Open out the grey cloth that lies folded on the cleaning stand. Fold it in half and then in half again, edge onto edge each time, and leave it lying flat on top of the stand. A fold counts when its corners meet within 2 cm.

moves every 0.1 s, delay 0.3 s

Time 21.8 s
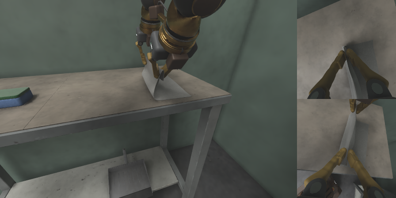C527 R507526339484571569597500523002e568452258 L498526382491590542597500523002e463433305

hold
hold
hold
hold
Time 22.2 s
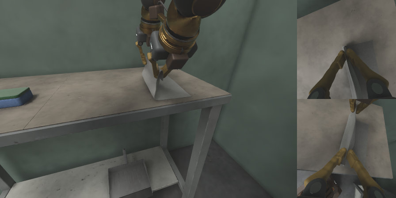C527 R507526339484571569597500523002e568452258 L498526382491590542597500523002e463433305

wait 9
R486498494 L485498495
R472498491 L471498492e485504508
R461503489 L461502489
R459511488 L459510489
R462520489 L463519489
R466526490 L466525490
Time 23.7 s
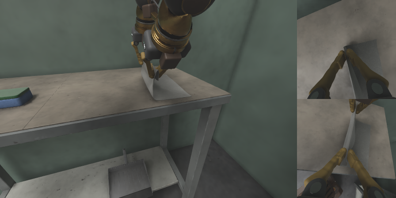C527 R502525338484571569597500523002e566452259 L492526381491590542597500523002e461431304

R469530490 L469530490
R473531491500500500516 L473531491500500500515
R482523493e489528506 L482523493
Re496522504 L491512496
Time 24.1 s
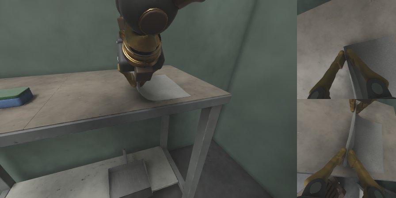C527 R488533335484571569597500522002e554459263 L479534378491590542597499523002e456429304

hold
R499500498
hold
hold
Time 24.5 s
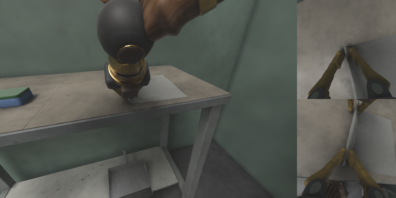C527 R483539333484571569597500522002e551464265 L474540377491590542597499523017e457431305

hold
R499500497500500500516 L499499497500500501516
R494500496500500501500 L494499496500500502500
R490500494499500503500 L490499494499500504500
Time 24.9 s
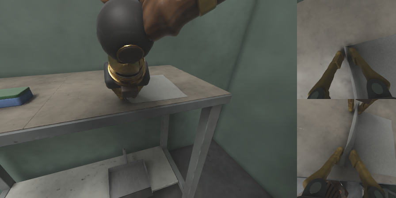C527 R483539333484571569597500522018e551465265 L474540377491590542597499523017e457431305

R490500494e508521501
Re515534501 L494500496
R498500497500500501500e518542501
Re516546499 L499500498
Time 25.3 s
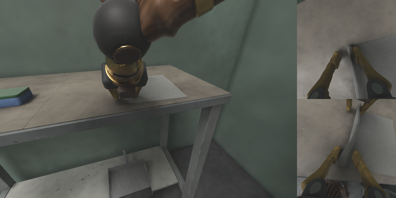C527 R482539333483571568597502522034e551465265 L472539376488590541597502523033e457430305

R499500498500500500506e513548497 L500499498501501500506
R494499497500500502500e509541496 L494498496500501502500
R485499495499500505500e501529497 L485498494499500505500
R478498493499500507500e493520499 L477498492499500507500
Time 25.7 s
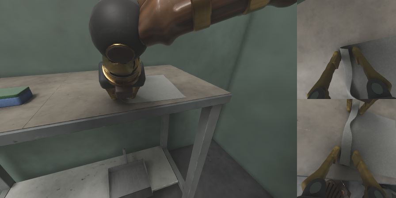C527 R481539332482571568597503522035e556479265 L471539376488590541597503523037e457430305

R473498492498500508500 L473498492499500508500
R473498492498500508500 L474497492499500508500
R473498492498500507500 L474497492498500508500e492510509
R474498492499500506500 L475498492498500506500
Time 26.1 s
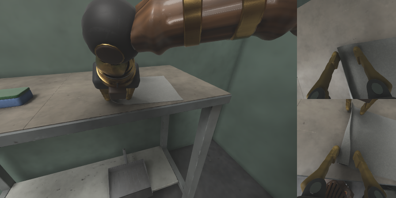C527 R476539331478571567597509522040e556486264 L467539375483590540597508523039e457430305

R475498492499500505522 L475498492499500505522
R487490495500500502500e496507499 L486490495500500502500
R504477498501500498500 L502477500501500498500
R525473502502500494500 L523472508502500494500
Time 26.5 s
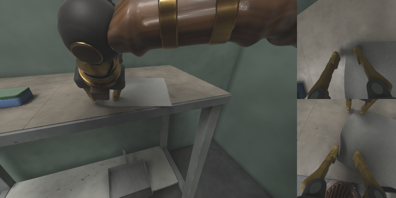C527 R466538329472570566596517522041e550489265 L457539372475589538596517522041e455428304

R542478504502500491500 L539478514502500491500
R554488505502499490500 L550488519502500491500
R559494505502500491500 L554495521502500491500
R561497505502500492500 L555497521502500492500
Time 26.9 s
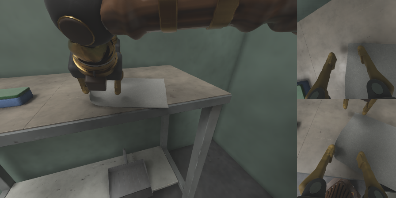C527 R470532329474570567596514522062e551487265 L460532374478589539596514523061e453425302

R560498504501500493500 L555497521502501493500e516539522
R548499503501500494500 L544498517502501494500
R529500501 L526499509
hold
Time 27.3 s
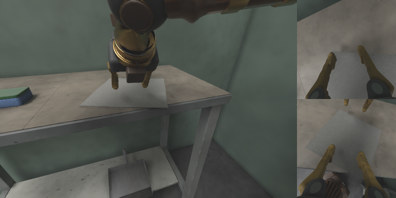C527 R489530331481571568597504523062e565482263 L478530381487590540597504523061e454429305

hold
L500499498
hold
R497500497500501500500 L500500497501501500500
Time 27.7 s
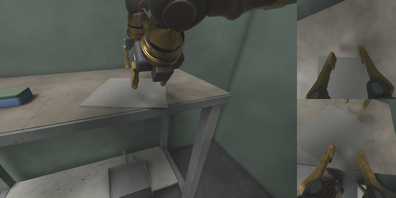C527 R499529332484571569597500523062e574480260 L487530385491591541597500523061e457433308

R488502493500506500500 L500502493501506500500
R477505489500511500500 L500505489500511500500
R469508486500515500500 L500507486500515500500
R467508486500517500500 L499508485500517500500
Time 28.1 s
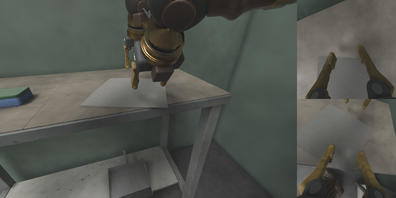C527 R498530331485571569598500521062e573480260 L487530385491590542598500521061e457433307

R467508485500517500500 L500508485500517500500
R470509486500516500500 L501509485500516500500
R478513489500511500500 L500514489500511500500
R488517494 L500517493
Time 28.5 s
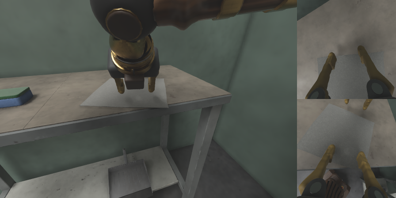C527 R490532328496571570600500506062e563482263 L487533381498590543600500506061e455432307

R497517497 L500518496
R500515498 L501515497
R499509498 L500509497
hold
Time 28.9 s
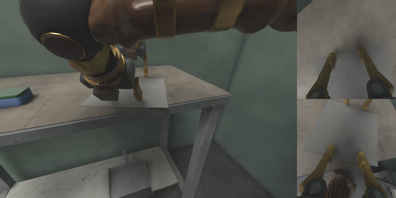C527 R483538325505571570600500493062e550486265 L487538378503591542600500493061e455433307

hold
R499503499500500500490 L500503497500500500490
R501503498 L501502497
R502502498500500500490 L502502497500500500490
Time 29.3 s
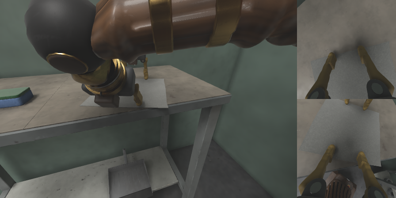C527 R483539325505571571600500493062e550488265 L487540379503590543600500493061e456434308

R502503499499500500490 L501502498500500500490
R500503499499500500490 L500502498500500500490
R498503500499500500490 L498503498500500500490
R497503500499500500490 L497503498500501500490
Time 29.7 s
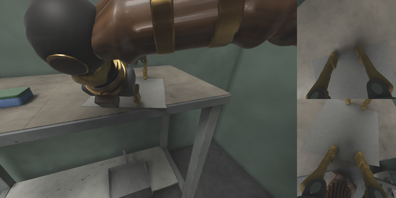C527 R483539325505570571600500493045e550488265 L488540378503590543600500494044e457434308

R498503500499500500490 L497503498500501500490
R498503500499500500490 L497503498500500500490
R498501500500500500492 L497501498500500500493
R497499499 L497499498
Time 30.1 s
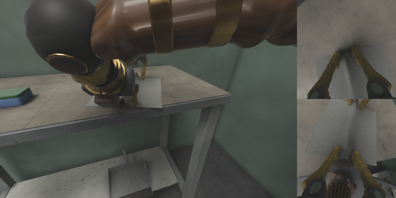C527 R483539325505571571600500493030e550488265 L487540379503590543600500493029e456434308

R498498499 L498498498
hold
hold
R499499498500499500481 L500499498500500500481
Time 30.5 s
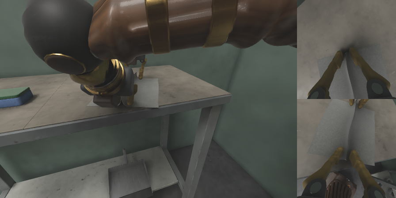C527 R482539325505571571600500493019e549488265 L486540379503590543600500493018e456433308

hold
hold
hold
R500499499 L500499497
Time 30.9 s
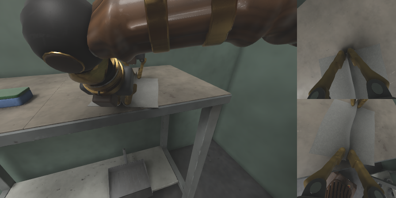C527 R482539325505571571600500493003e549487265 L486540379503590542600500493002e455433308

hold
hold
hold
hold
hold
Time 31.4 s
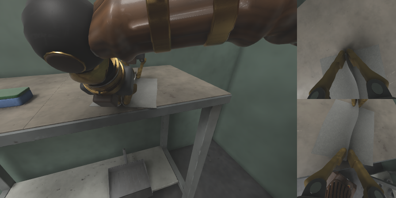C527 R482539325504571571600500494003e549487265 L486540379503591542600500493002e455433308

R500499499 L501499497
hold
hold
hold
hold
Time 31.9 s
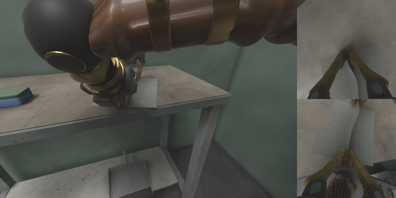C527 R482539325504571571600500494003e549487265 L486540379503591542600500493002e455433308

hold
hold
hold
hold
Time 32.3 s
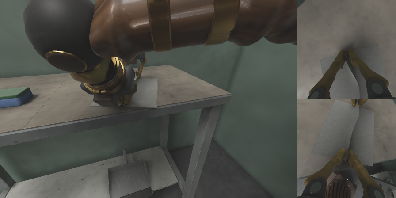C527 R482539326504571571600500494003e550487265 L487540378503591542600500493002e455433308

hold
hold
hold
hold
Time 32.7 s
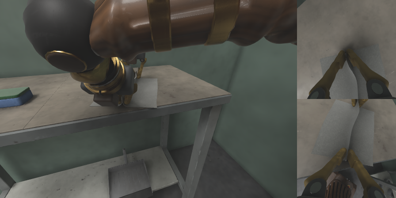C527 R482539326504571571600500494003e550487265 L487540378503591542600500493002e455433308

hold
hold
hold
hold
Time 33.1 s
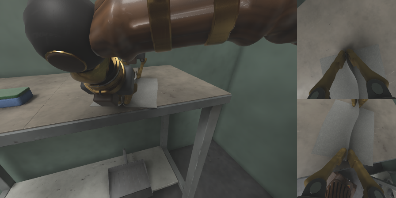C527 R482539326504571571600500494003e550487265 L487540378503591542600500493002e455433308

hold
hold
hold
hold
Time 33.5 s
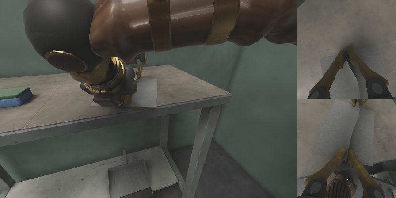C527 R482539326504571571600500494003e550487265 L487540378503591542600500493002e455433308

hold
hold
hold
hold
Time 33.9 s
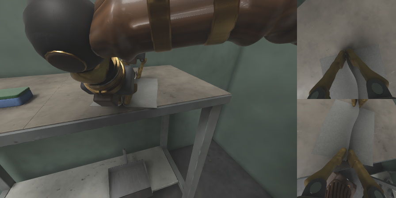C527 R482539326504571571600500494003e550487265 L487540378503591542600500493002e455433308

hold
hold
hold
R508486497500497500500 L502486498501496500500e497510507
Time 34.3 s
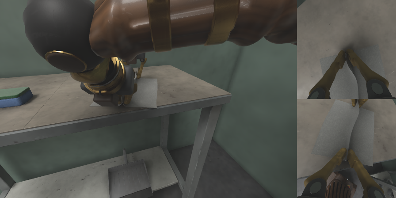C527 R482539326504571571600500494003e550487265 L487540378503591542600500493002e455433308

R517473496500493500500 L505472498501492500500
R525463496500490500500 L508460497501489500500
R529462495499489500500 L510457495500487500500
R531464495499488500500 L511458493500486500500
R533466495499488500500 L513460491500485500500
R535468494500488500500 L514462489500484501500
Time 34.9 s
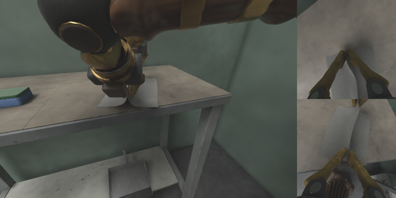C527 R487532325500570571600500500003e557483264 L488533378500590543600500501002e454430306

R536470494500488500500 L513467487500484501500
R534477494500488500500 L503486487500488500500
R526484494500487500500 L490505488500493500500
R506499492e519508490 L476516489500497500500e498511511
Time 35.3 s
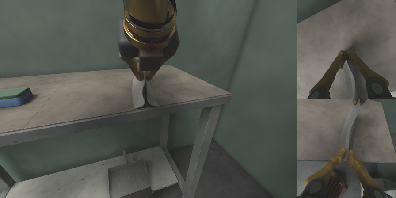C527 R498521324490571570599501514003e573475260 L492519376493590542598500518002e457424300

R485512491500495499500 L466516488e492508511
R467519488 L462515488e490507510
R459520486 L462517487e493508510
R459522485 L465522487e498512512
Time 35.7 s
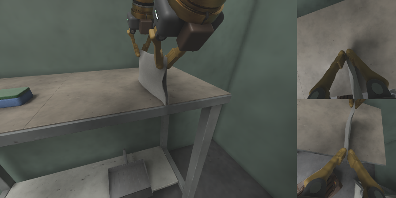C527 R507515322480571568596501528003e585473254 L489519372488590541596500528002e458421297

R461526486 L468526488e502515514
R464532487 L470529489
R466534488 L471531489
R466534488 L470531489
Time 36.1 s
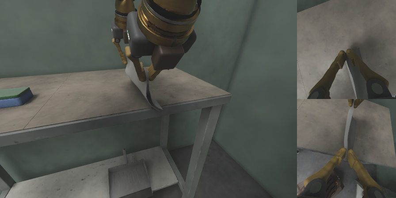C527 R496522318480571568596500528002e577477259 L479524369488590541596500528002e456420297

R467531488 L471528489
R476522491 L479519491
R487511494
R496503497
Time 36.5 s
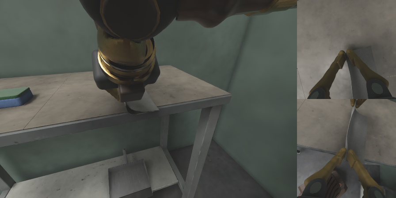C527 R484533315480571568596500528003e566484262 L469534366488590541596500529002e459422298

hold
hold
hold
hold
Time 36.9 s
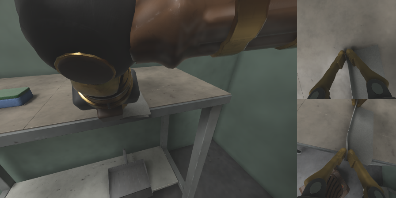C527 R478538313480571568596500528003e561488263 L463539365488590541596500528002e463424298

hold
R499499498500500500540 L499500498500500500540
R498499498500500500540 L498500498500500500540
R498497498500500500540 L498498497500500500540
R498491498500500500534 L498492497500500500531
R499483499 L500484497
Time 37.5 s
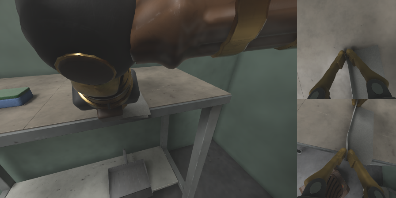C527 R478538313480571568596500528010e561488263 L463539365488591541596500529013e463424298

R504471500 L505471499
R509463502 L510463501
R509469501 L509469501e474497504
R505482500 L505482500e484504508
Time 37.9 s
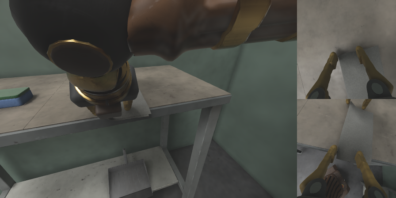C527 R478535313480571568596500528052e561486263 L463536365488591540596500529052e459421297

L501494499e493510511
Le498512513
hold
hold
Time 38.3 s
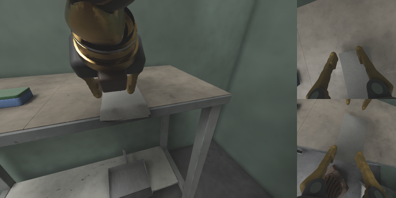C527 R480526314480571568596500529052e563481263 L466527365488591541596500529052e453417295

R518497503500500500540 L503500493500507503504
R536495507500500500540 L506499488499514506500
R552492510500500500540 L509498483498520508500
R556491511500500500527 L510498481497522509500
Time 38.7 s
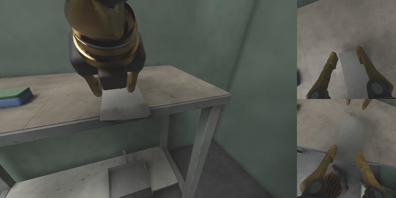C527 R481526314480571568596500529052e563480263 L466527365488591540596500529052e452417295

R555491511 L509499480497522509500e496506508
R555491511 L509500479497522509500e495506509
R556491511 L510499479497521508500e496506508
R556492511 L510499478496521508500
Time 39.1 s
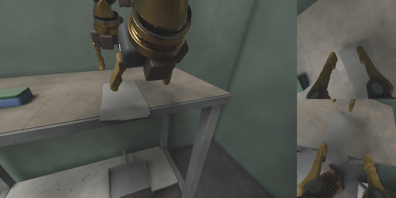C527 R497523317480571568596500529100e576479259 L468526361488591541599509507056e454415293

R556492511 L510499477496521508500
R556492511 L509500476496522509500
R556491511e531501472 L509500475497522509500
R553492510e525501475 L509499475497522509500e504506507
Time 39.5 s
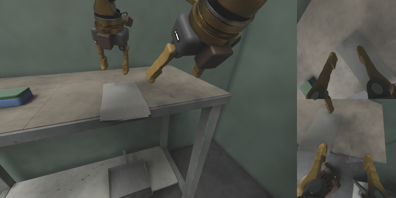C527 R516521321480571568596500529100e591476250 L472526354489591540597519482056e453414291

R538494507 L510500474497522509500e502505506
R520497503500500500500 L509500474497521508500
L509500473497521508500
L509500473497521508500
